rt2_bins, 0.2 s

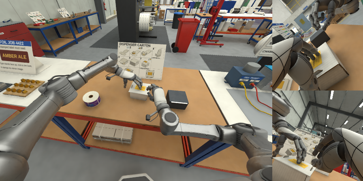R 578 -132 984, 79 21 -58, 60 -11 79, 8, tips 17 41 134, 25 65 135, 7 65 135, -11 47 61. L 693 -46 925, -8 -34 -94, 33 88 -35, 104, tips 6 31 123, 26 -101 136, 6 -97 136, -11 -102 132. Base. Camera 138 -9 1427, 72 -7 -69, -9 -100 0

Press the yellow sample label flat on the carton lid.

0 128 128 128 128 128 128 234 128 128 128 128 128 128 128 128 128 128 128 128 125 121 130 128 129 129 0 128 128 128 126 129 128 128 125 127 128 128 128 128 128 128
